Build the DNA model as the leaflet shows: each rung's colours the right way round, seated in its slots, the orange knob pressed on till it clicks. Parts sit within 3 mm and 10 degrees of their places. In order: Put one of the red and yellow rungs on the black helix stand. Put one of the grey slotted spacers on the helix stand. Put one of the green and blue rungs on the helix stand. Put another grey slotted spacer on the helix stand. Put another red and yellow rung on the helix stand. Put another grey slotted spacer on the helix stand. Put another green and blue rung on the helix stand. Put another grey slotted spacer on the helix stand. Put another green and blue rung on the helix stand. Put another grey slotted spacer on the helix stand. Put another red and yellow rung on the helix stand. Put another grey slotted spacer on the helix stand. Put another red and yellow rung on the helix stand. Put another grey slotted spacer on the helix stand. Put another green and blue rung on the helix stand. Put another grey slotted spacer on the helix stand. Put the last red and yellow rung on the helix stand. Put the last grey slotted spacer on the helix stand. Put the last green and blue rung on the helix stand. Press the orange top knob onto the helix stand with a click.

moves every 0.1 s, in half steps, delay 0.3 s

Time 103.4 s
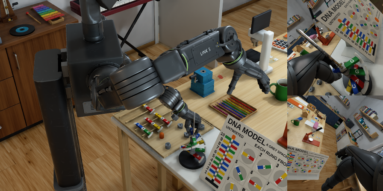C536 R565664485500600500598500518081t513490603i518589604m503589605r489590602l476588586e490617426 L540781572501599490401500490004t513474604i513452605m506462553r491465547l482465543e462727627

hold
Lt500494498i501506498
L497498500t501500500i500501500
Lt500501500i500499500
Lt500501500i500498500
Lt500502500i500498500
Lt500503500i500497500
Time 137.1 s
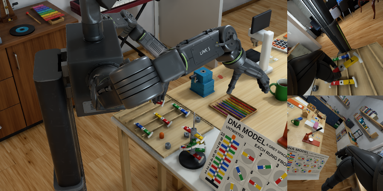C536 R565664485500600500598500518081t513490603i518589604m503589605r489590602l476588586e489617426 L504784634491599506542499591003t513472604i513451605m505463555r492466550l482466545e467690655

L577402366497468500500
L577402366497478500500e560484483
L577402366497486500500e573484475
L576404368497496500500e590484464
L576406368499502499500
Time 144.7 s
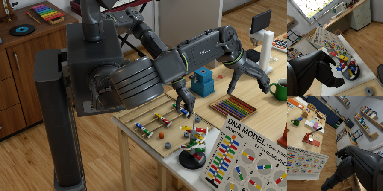C536 R565664485500600500598500518081t513490603i518589604m503589605r489590602l476588586e489617426 L529764584489599489422499563028t513489605i512433606m505463562r492466556l482467550e473688655

L458618510486428500500
L456642508484450499500
L455646507484476499500e455574452
L456630505486496500500
L466596504490506502500
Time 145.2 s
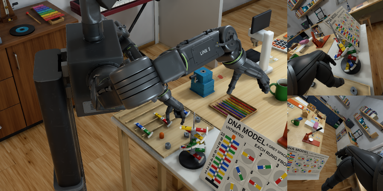C536 R565664485500600500598500518081t513490603i518589604m503589605r489590602l476588586e490617426 L521778585497597477401500511028t513489605i512433606m505463562r492466556l482467550e457703651

L479556502
hold
hold
hold
L499500501
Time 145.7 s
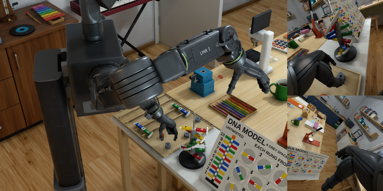C536 R565664485500600500598500518081t513490603i518589604m503589605r489590602l476588586e490617426 L515800585499595468400500503028t513489605i512433606m505463562r492466556l482467550e451714644

L499502501t500497500i500503500
L499518501500502500500t500495500i500505500
L499536501500504500500t500495500i500505500
L499542501t500495500i500506500
L499538501t500496500i500506500
L499524501t500496500i500506500
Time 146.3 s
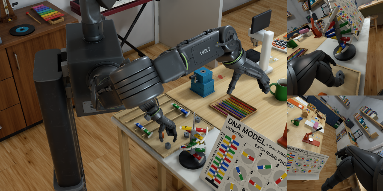C536 R565664485500600500598500518081t513490603i518589604m503589605r489590602l476588586e490617426 L514803585498595468400500504026t513488605i512434606m505463562r492466556l482467550e451715643

L500514500t500495500i500507500
Lt500495500i501507500
Lt500498500
Lt500495499i501506498
L497496500t500490497i501510496m500500498r500500498l500500498
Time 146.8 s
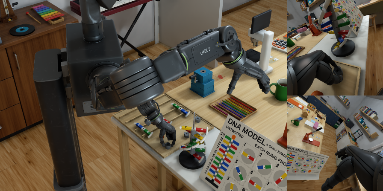C536 R565664485500600500598500518081t513490603i518589604m503589605r489590602l476588586e490617426 L514810586498595467400499505014t513480605i513444606m505463562r492466556l482467550e451719640

L497472500t501486496i502512495m500500497
L501442499500498497500r500500497
L510398493500496497500i501511497m500500497l501500498
L519366485500494500500t501488497r500500498e518436553
L525344480500492500500i501512497m500500497r500500498l500500498e526428554
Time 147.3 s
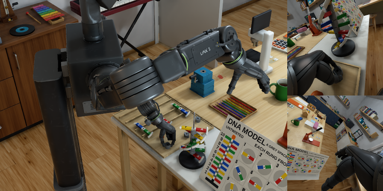C536 R565664485500600500598500518081t513490603i518589604m503589605r489590602l476588586e490617426 L514809586498595468400499505012t513479604i513446605m505463561r492466554l482467548e451719640

L529336475499492501500
L530332474500492500500m500500497r500500498l500500498
L533330474500492500500
L535328472500492500500m500500498r500500498l500499498
L539332471499492501500
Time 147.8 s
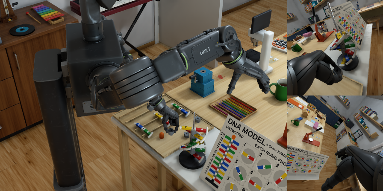C536 R565664485500600500598500518081t513490603i518589604m503589605r489590602l476588586e490617426 L518787584500595468400500501011t513478604i513446606m505463557r492467551l482467546e454707650

L558354456499492501500e575484494
L576386443499492501500m500499499r499499499l500499499e600506470
L582430437500494500500
L573468443
L548488461
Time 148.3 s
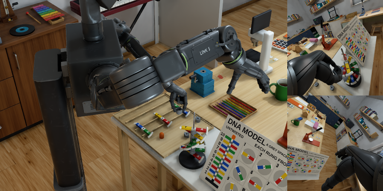C536 R565664485500600500598500518081t513490603i518589604m503589605r489590602l476588586e490617426 L527751577502595468400500494011t513478604i513446606m506463554r492467549l482466544e461699653

Lr500499499
hold
hold
L499500501
hold
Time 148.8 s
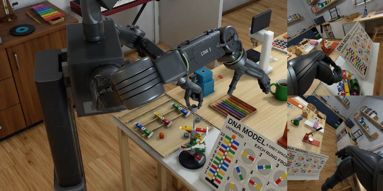C536 R566665485500600500598500518081t513490603i518589604m503589605r489590602l476588586e489617426 L540743568502595468400499492012t513478604i513446606m506462553r491466548l482465543e477703646

L500504500
L499510499
L497516500
L497516500
L496516502
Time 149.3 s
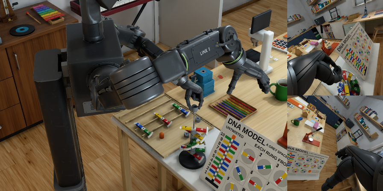C536 R565664485500600500598500518081t513490603i518589604m503589605r489590602l476588586e489617426 L540743568503595468400500491012t513478604i513446606m506462553r491465547l482465543e477703645

L497514500
L497510500
hold
L499502501
hold
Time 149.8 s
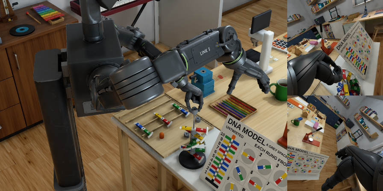C536 R565664485500600500598500518081t513490603i518589604m503589605r489590602l476588586e489617426 L540746567503595468400500491012t513478604i513446606m506462553r491465547l482465543e476704645

hold
hold
L497508500501498499500
L497522500
L497546500
L497568500
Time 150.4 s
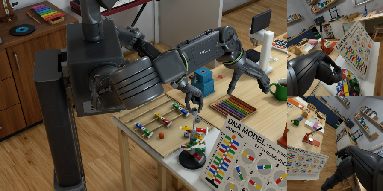C536 R565664485500600500598500518081t513490603i518589604m503589605r489590602l476588586e489617426 L540747567503595468400500491012t513478604i513446606m506462553r491465547l482465543e476705645

L497586500e487528485
L497590500e488528483
L497576500
L497554500
L497530500
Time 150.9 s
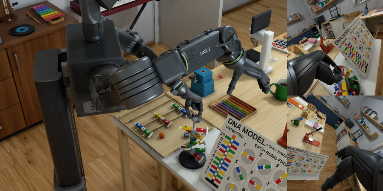C536 R565664485500600500598500518081t513490603i518589604m503589605r489590602l476588586e489617426 L540755567503595468400500491012t513479604i513446606m506462553r491465547l482465543e474708643

hold
hold
hold
L497500500t501492498i502510497r500499500
Lt500497499i500503499
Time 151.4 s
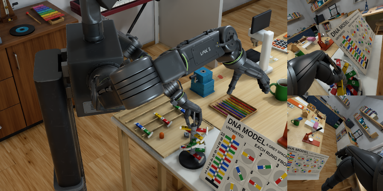C536 R565664485500600500598500518081t513490603i518589604m503589605r489590602l476588586e489617426 L540767567504595468400501491012t513479604i513446606m506462553r491465547l482465543e473712641

Lt500501500i500499500r500501500
Lt500501500i500498500r500501500
Lt500502500i500498500
L497498500t500502500i500498500
L499496501t500506500i500493500m500500501r500500501l500500501
L499490501t499511500i500488500m500501504l501502502
L496470507t499508500i500492500m500502506r500501505l500502504
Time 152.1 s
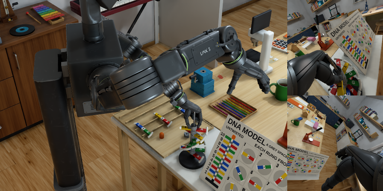C536 R565664485500600500598500518081t513490603i518589604m503589605r489590602l476588586e489617426 L540767567504595468400501491014t513480604i513444606m506462553r492465547l482465543e473712641

L483454517500498500500t500502500m500501506r500501503l500501503
L453458544503490500500m500500505r500500502
L421478571507480501500t500498500r500499503l500500501
L396514589510474501500l500500501
L386546594511470503500l500500501e406468544
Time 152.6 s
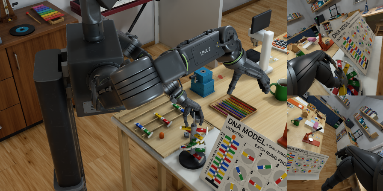C536 R566664485500600500598500518081t513490603i518589604m503589605r489590602l476588586e489617426 L540764568504595468400501490028t512489604i513433606m506464559r492466551l482467546e472710642

L385572592511468503500m500500501r500500502l501500501
L386586591511468505500l501500501
L391594589511466505500l500500501
L391598589513468507500r500501501l500500502
L391598589513468507500
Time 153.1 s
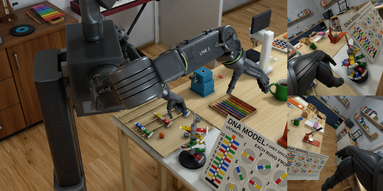C536 R565664485500600500598500518081t513490603i518589604m503589605r489590602l476588586e489617426 L522767584508597475403501474027t513488604i513433606m506464562r492465554l482467548e456704651

L391598589513468507500
L393596589511468505500
L399590586511468505500e467506494
L414576573509474505500
L434560556507480504500
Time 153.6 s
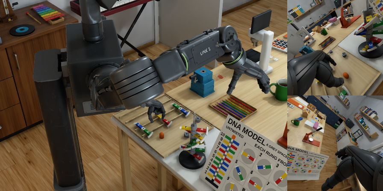C536 R565664485500600500598500518081t513490603i518589604m503589605r489590602l476588586e490617426 L500786603508598484412500453027t513488604i513433606m506464563r492467556l482467550e442702653

L457538534504488504500
hold
hold
hold
hold
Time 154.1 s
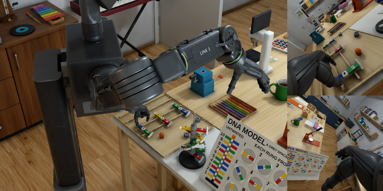C536 R565664485500600500598500518081t513490603i518589604m503589605r489590602l476588586e490617426 L485801616507599491421500439027t513488604i513433606m506464563r492467556l482467550e437704651

hold
L499512499t500495500i500505500
L497526497
L496534499t500495500i500506500
L496532499t500496500i500506500
L497522500t500497500i500506500
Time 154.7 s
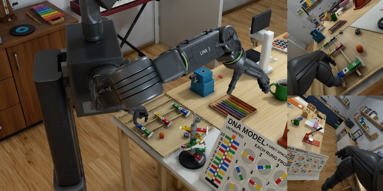C536 R565664485500600500598500518081t513490603i518589604m503589605r489590602l476588586e490617426 L483803618506599492422500438023t513485604i513436606m506464563r492467556l482467550e437704651

L497514500t500497500i500507499
Lt500496500i500507500
Lt500496500
L499500499t500496500i501505500
Lt500496500i501506500
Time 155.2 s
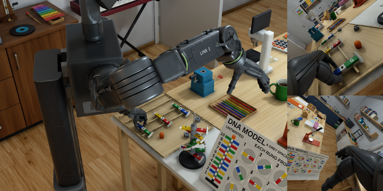C536 R565664485500600500598500518081t513490603i518589604m503589605r489590602l476588586e490617426 L483808618507599492422500438013t513480604i513445605m506464563r492467556l482467550e437708649

L499500499t500496500i501506500
Lt500499500
Lt500495499i501505498m500500499r500500499
L499496499t500490497i501509496m500500497r500500498l500500498
L499470499501504499500t501487496i502511495r500500497l501500498
